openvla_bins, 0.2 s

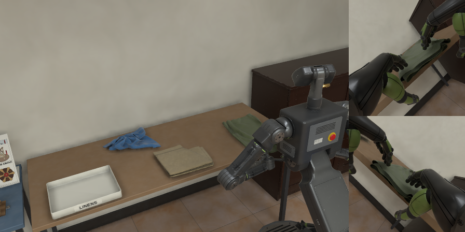R 640 212 2047, -40 54 74, -62 -75 21, 80, tips 15 -1 124, 21 94 126, 4 94 125, -12 95 122, -27 95 107. L 525 244 2004, 3 43 90, 5 90 -43, 80, tips 15 1 124, 21 -94 125, 4 -94 125, -13 -95 121, -27 -96 107. Base. Camera 1166, -6 -89 -45

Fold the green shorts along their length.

127 127 128 143 123 144 211 128 128 128 128 128 128 128 128 128 128 128 128 128 128 128 128 127 130 149 125 128 211 128 128 128 128 128 128 128 128 128 128 128 128 128 128 128 128 128 128
